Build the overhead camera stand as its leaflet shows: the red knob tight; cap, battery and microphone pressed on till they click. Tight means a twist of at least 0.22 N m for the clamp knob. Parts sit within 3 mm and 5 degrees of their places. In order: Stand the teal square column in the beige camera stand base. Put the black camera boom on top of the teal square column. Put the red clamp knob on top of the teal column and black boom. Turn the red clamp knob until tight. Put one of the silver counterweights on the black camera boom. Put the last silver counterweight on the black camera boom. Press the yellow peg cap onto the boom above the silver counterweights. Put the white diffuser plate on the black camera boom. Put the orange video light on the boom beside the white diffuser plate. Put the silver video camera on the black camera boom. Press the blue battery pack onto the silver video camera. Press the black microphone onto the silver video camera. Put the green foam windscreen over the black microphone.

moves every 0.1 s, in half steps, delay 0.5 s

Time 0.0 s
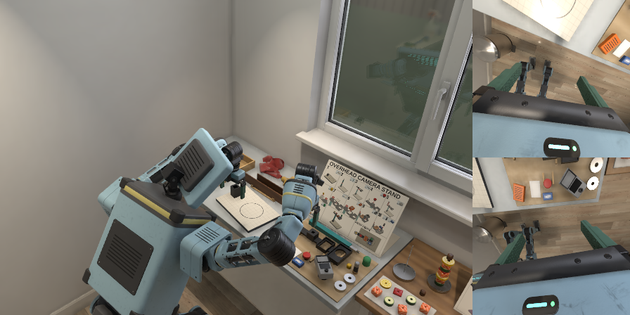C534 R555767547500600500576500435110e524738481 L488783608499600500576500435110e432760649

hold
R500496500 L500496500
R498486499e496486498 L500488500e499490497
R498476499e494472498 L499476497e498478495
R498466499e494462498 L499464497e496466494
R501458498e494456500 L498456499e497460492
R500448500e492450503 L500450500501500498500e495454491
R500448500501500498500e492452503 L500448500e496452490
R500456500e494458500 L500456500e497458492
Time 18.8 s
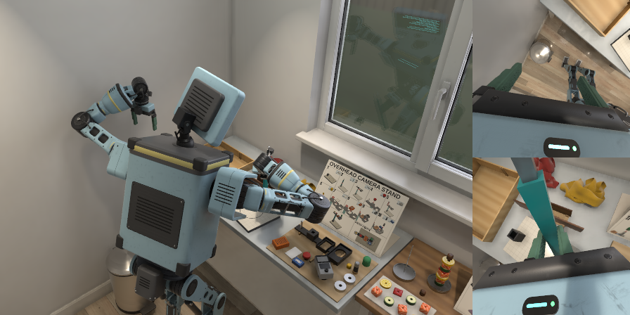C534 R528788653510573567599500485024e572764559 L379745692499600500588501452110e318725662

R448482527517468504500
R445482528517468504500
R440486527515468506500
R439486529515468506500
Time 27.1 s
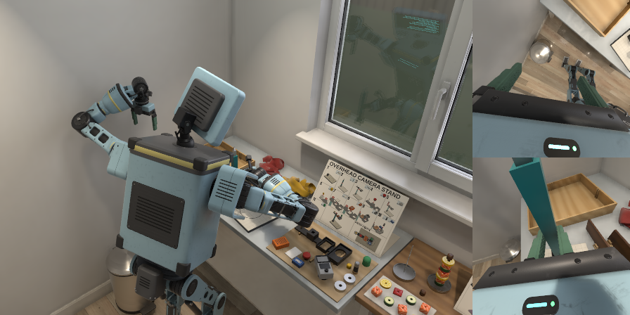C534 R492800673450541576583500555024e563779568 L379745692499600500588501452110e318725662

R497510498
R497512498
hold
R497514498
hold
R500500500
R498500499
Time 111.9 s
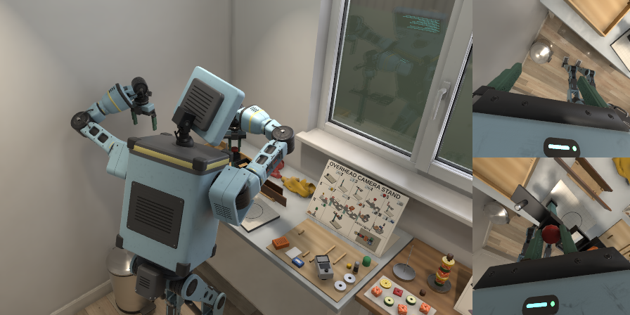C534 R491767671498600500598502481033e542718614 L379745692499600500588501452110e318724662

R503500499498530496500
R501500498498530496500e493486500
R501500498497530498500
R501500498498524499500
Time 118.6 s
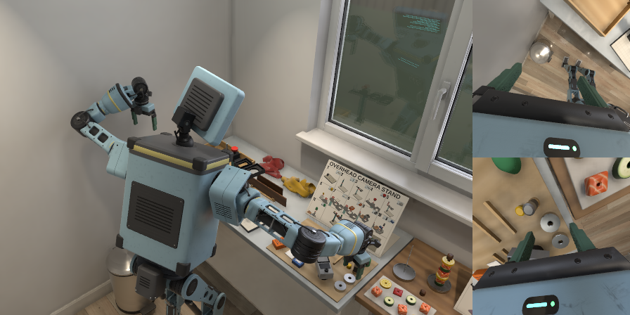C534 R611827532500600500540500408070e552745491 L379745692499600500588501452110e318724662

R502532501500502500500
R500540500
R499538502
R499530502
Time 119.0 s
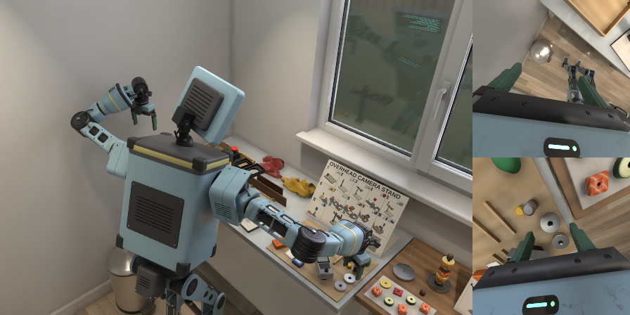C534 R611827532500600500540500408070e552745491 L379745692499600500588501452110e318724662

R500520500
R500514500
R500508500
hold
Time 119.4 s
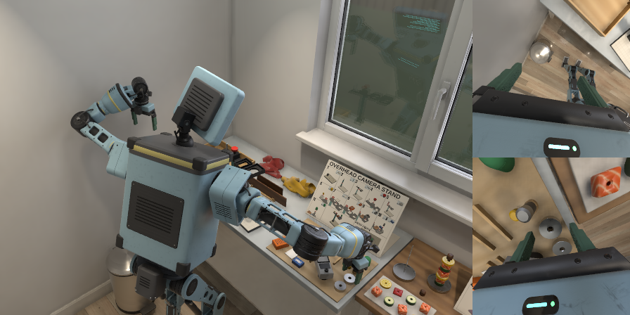C534 R611836532500600500539500408070e555745494 L379745692499600500588501452110e318724662

hold
R500500500499500502460
R500500500499500502460
R500500500500500500460
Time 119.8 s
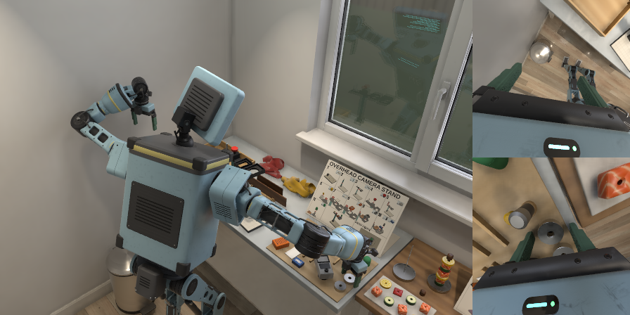C534 R611839532500600500539500408070e556745495 L379745692499600500588501452110e318724662

R500500500500500500460
R498500499500500500490
R498500499500500500490
R500500500500500500490
hold
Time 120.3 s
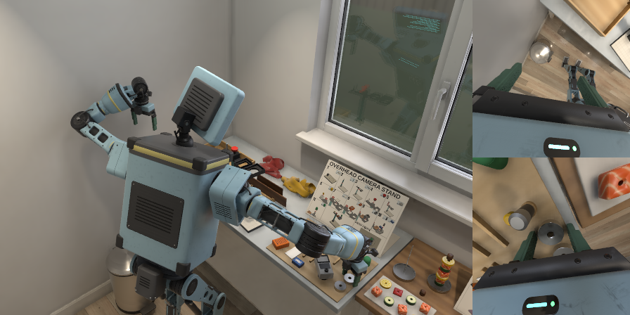C534 R611839532499600500539500408053e557745496 L379745692499600500588501452110e318724662

hold
hold
hold
R500482500
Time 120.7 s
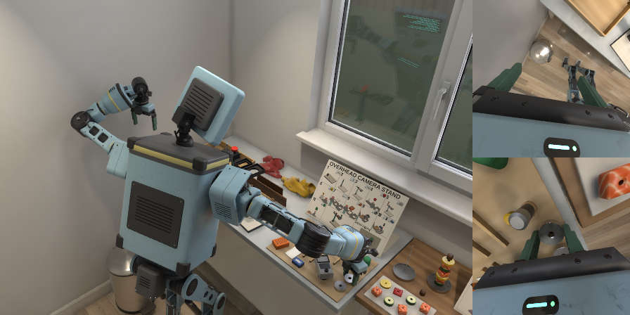C534 R611839532499600500539500408046e557745496 L379745692499600500588501452110e318724662

R499460502
R494436508500496500500
R487416515500494500500
R474412531500490500500
R461418546500486500500
R453428558500482500500
R446438565500482500500e498500499
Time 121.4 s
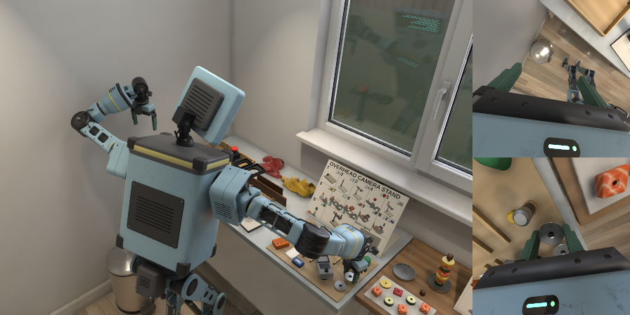C534 R611834532499600500540500408046e554744492 L379745692499600500588501452110e318724662

R441448571500482500500e505504506
R439452575502480501500
R438456576501480503500
R438458576499480502500
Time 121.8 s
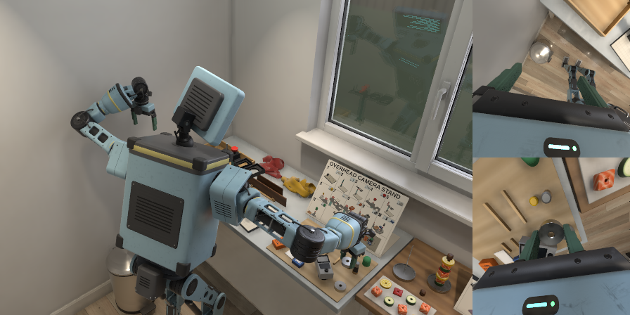C534 R606817538500600500547500411046e550742489 L379745692499600500588501452110e318724662

R438460576500478500500
R436458575502476501500
R436458575502476501500
R436458575500476500500
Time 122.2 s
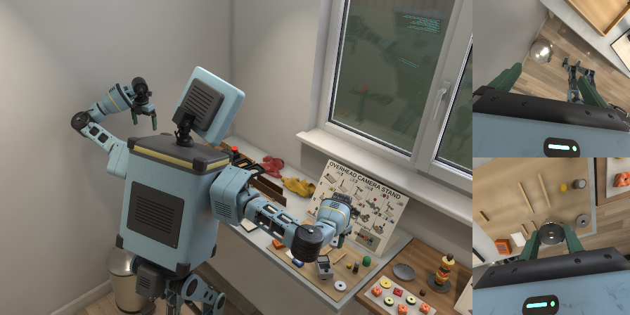C534 R591803555500600500560500420046e552741491 L379745692499600500588501452110e318724662

R439458575500476500500
R439458575502476501500
R436458575501476503500
R436458575499476502500
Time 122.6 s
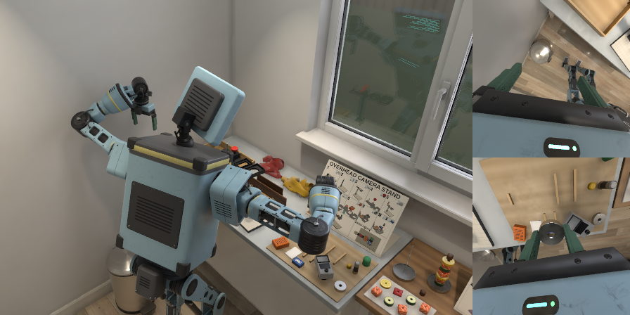C534 R579795570500600500572499430046e558740496 L379745692499600500588501452110e318724662

R439458575500474500500e534470591
R439458575500474500500e527464596
R438458574500476500500e520464598
R436460572500476500500e512468603
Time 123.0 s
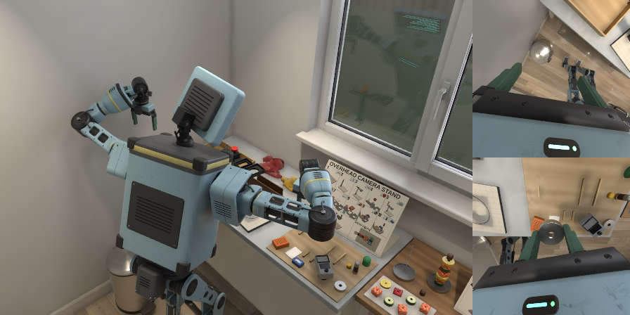C534 R564785588500600500585500447046e569736515 L379745692499600500588501452110e318724662

R438456574502474501500e503464602
R439458575502474501500e495466603
R438460574500476500500e488466603
R436460575500476500500e480462600
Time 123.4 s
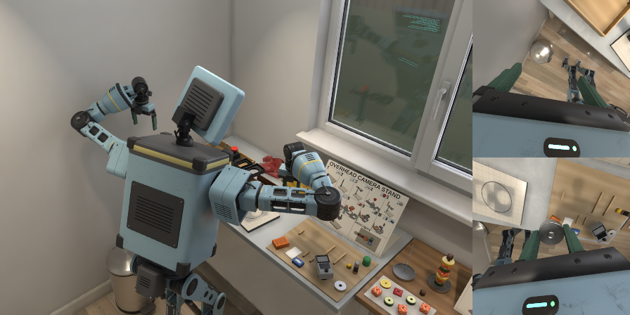C534 R550776605500600499593499464046e575730536 L379745692499600500588501452110e318724662

R435462577502476501500
R436466575502476501500
R436468575501476498500
R435472577500478500500
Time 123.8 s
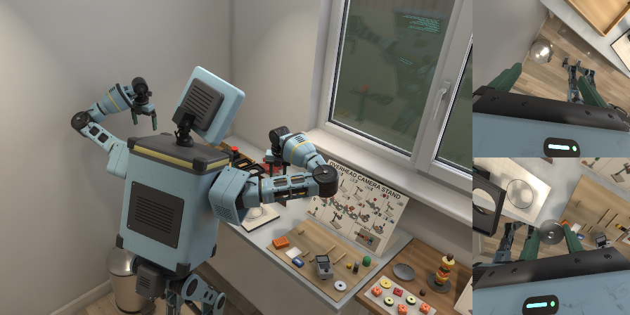C534 R538768619500600500598500481046e575724554 L379745692499600500588501452110e318724662

R434476579500478500500e447476588
R434482579502478501500e440478580
R433486580503480499500
R433490580503482499500
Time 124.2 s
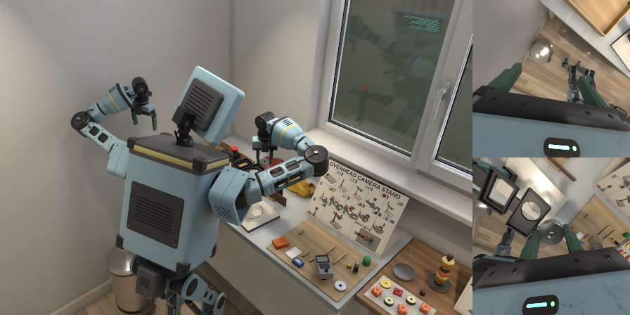C534 R522759638500600500600500502046e567715581 L379745692499600500588501452110e318724662

R433496580500482500500
R433500580500482500500
R434506579503484499500e419502561
R439510575503486499500e422506551
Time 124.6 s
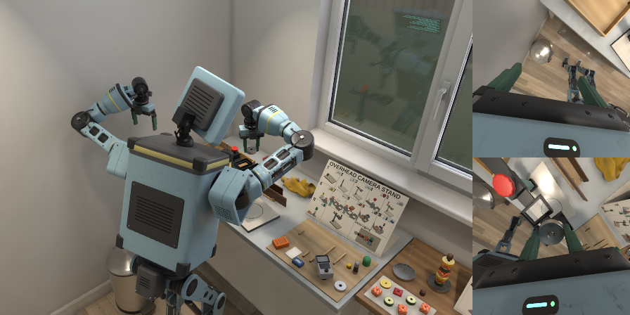C534 R507754656500600499598500518046e554711600 L379745692499600500588501452110e318724662

R451516561501488498500e430512542
R464526546500492500500e448516530
R482528526e475516515
R496524509e498514503
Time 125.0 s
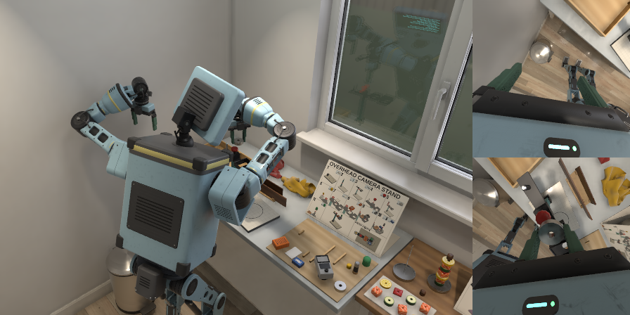C534 R494753671500600499595500530046e541712613 L379745692499600500588501452110e318724662

R502512501e503504499
hold
hold
hold
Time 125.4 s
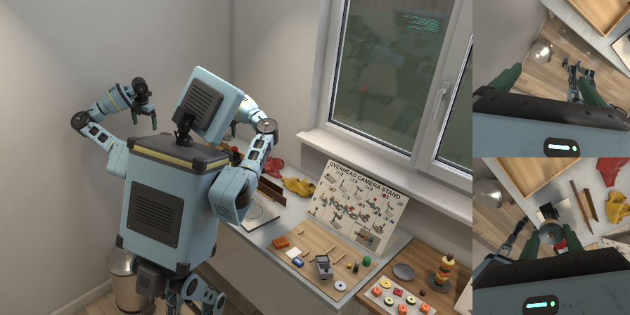C534 R482758686500600499592500539046e524715623 L379745692499600500588501452110e318724662

R500500500
R498500499502500501500
R496502499
R497504501
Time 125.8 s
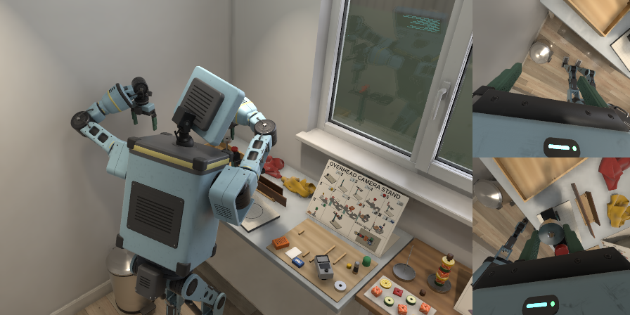C534 R482761686500600500592500539046e524715623 L379745692499600500588501452110e318724662

R498508499
R498510499
R500510500
R500510500
R501510498
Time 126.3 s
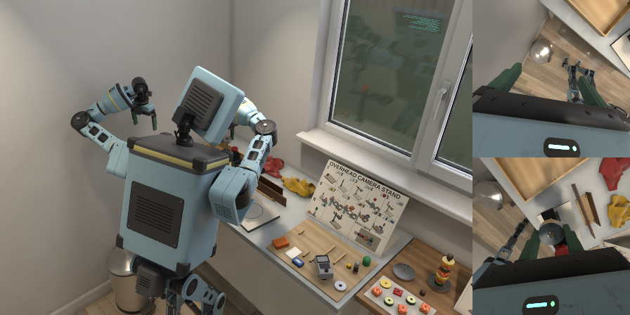C534 R481761686500600501592500539046e525716623 L379745692499600500588501452110e318724662

R501508498
R500508500
R499510502
R500510500
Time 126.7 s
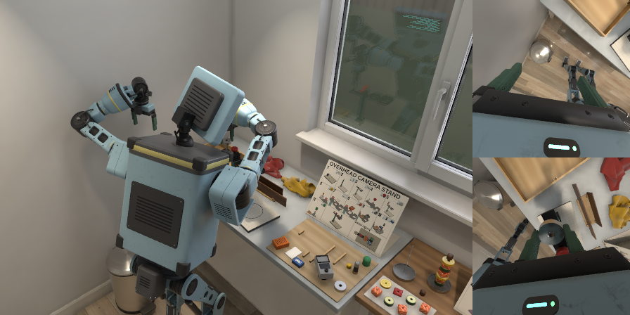C534 R481764686500600500592500539046e525717624 L379745692499600500588501452110e318724662

R500510500
R500510500
R500510500
R500508500
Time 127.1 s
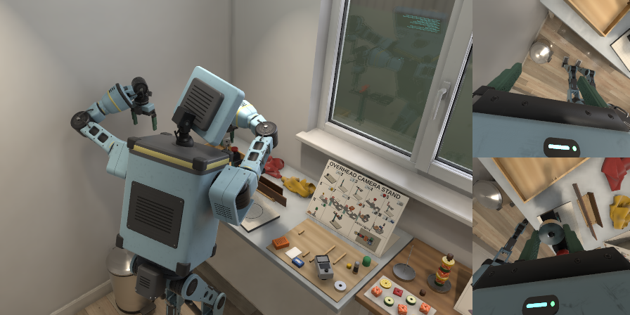C534 R481766686500600500592500539046e526718624 L379745692499600500588501452110e318724662

R500508500
R500508500
R500510500
R500510500
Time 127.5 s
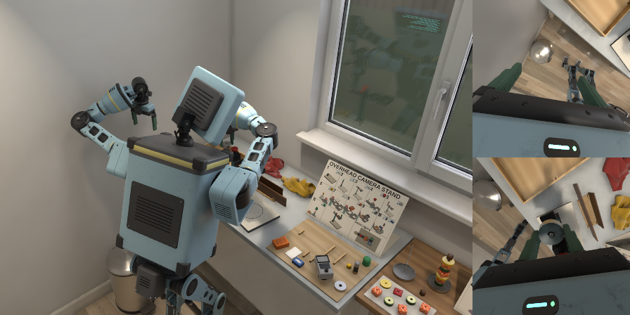C534 R481769686500600500592500539046e526720624 L379745692499600500588501452110e318724662

R500510500
R500510500
R500510500
R500508500
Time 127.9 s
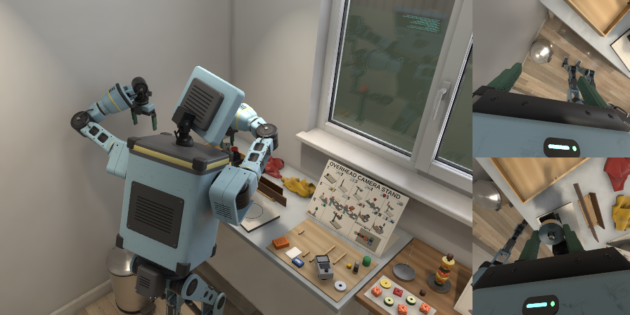C534 R481771686500600500592500539046e526721624 L379745692499600500588501452110e318724662

R500506500
R500504500
R500504500
R500504500
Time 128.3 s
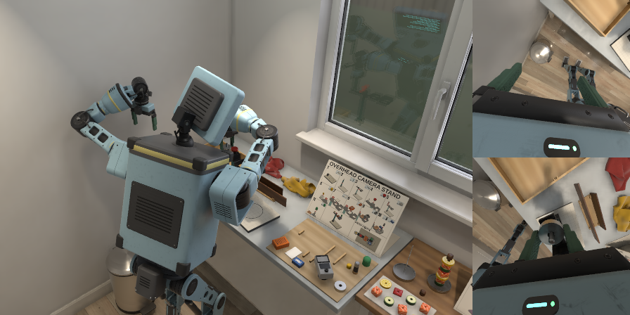C534 R481773686500600500592500539046e527723624 L379745692499600500588501452110e318724662

R500504500
R500504500
hold
hold
